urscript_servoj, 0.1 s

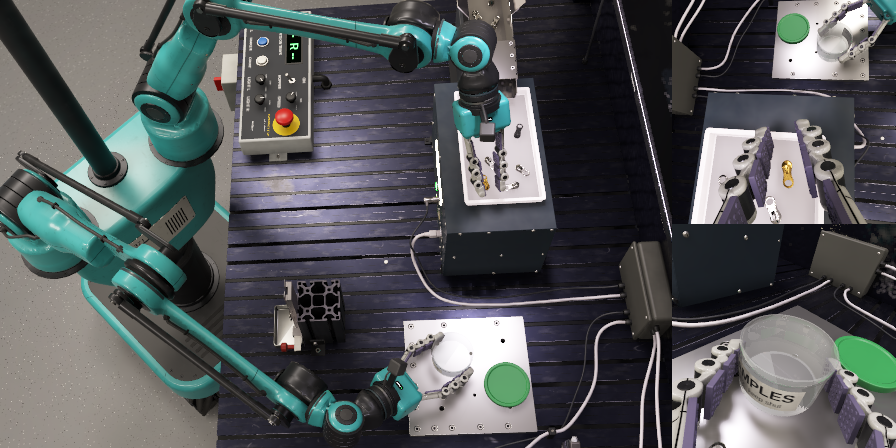R joints -10 78 118 70 71 96, 799 188 34, 17 93 -32, 98 -17 1, 73. L joints 29 32 91 26 75 118, 682 414 268, 43 -24 -87, -50 -87 -1, 24. Torso joints 55. Camera 1029 -183 1463, -37 27 -89, 71 70 -8
servoj([-0.1749, 1.3660, 2.0597, 1.2219, 1.2381, 1.6802]) # right
rq_move(93) # right
servoj([0.5015, 0.5578, 1.5938, 0.4452, 1.3044, 2.0513]) # left
rq_move(203) # left
set_torso([0.055])

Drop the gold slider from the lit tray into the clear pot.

servoj([-0.1749, 1.3673, 2.0585, 1.2210, 1.2384, 1.6821]) # right
rq_move(106) # right
servoj([0.5738, 0.5365, 1.6048, 0.4662, 1.3685, 1.9368]) # left
rq_move(196) # left
